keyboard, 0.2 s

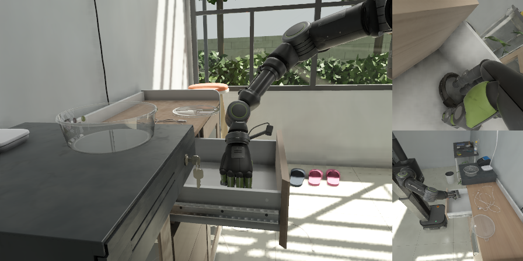R 107 383 682, 0 100 0, -14 0 -99, 40, tips 16 22 113, 26 78 114, 6 78 114, -12 46 64, -26 44 58. Camera 409, -1 29 96, 100 4 0

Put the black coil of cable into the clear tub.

> a1 f4 s1
